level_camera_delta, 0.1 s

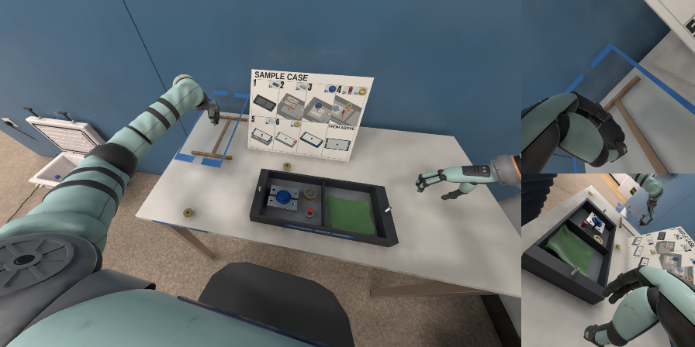R 459 419 238, 0 100 1, -87 -1 49, 43, tips 13 12 105, 18 67 105, 3 67 105. L -198 447 606, 0 100 0, -15 0 -99, 17, tips 14 -24 104, 19 -54 105, 4 -52 104. Base. Head 14 49. Camera 1400, -2 80 59, 100 2 0

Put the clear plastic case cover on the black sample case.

R500500500500500500501t500500500i500500500m500499500 L500498500500500500485t503482494i499513496m500503499 B500500500
